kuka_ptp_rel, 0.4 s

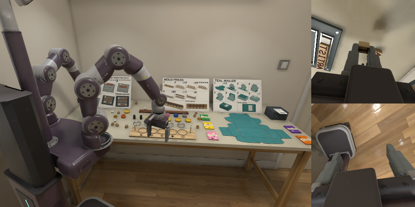R joints 42 -3 39 108 0 35 -42, 285 -387 147, 0 1 -100, 0 -100 -1, 94. L joints 17 24 28 99 -1 28 110, 417 302 80, 1 1 -100, 81 59 1, 21. Torso joints 684. Base. Camera -384 -703 674, 82 41 -41, 45 -89 1

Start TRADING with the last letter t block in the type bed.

L: PTP_REL {A1 -16.16, A2 -8.04, A3 4.25, A4 10.65, A5 -0.37, A6 -6.96, A7 8.58}
L: GRIP(16.5)
